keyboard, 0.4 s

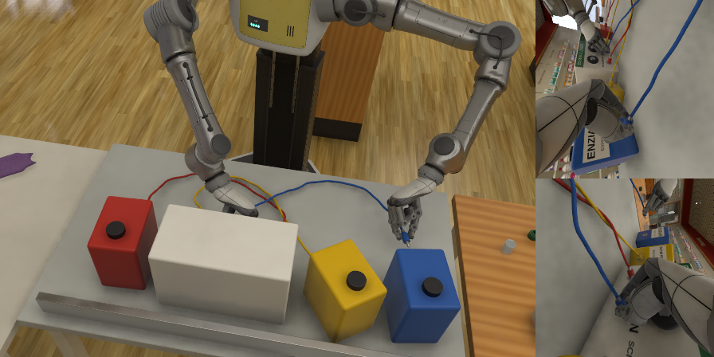R -28 1020 715, -11 76 -64, 99 0 -17, 6, tips 15 31 134, 19 58 136, 7 48 67, -11 47 60. L 396 1006 749, 9 75 -65, 99 1 15, 4, tips 16 -36 135, 19 -64 136, 7 -49 67, -11 -47 60. Base. Camera 1076, 3 74 68, 100 -5 0

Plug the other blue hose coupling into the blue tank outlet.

R> x6 L> a13 r7 s3 i3 e6 l1 x4 thumb 3 -11 -6 index 3 11 -7
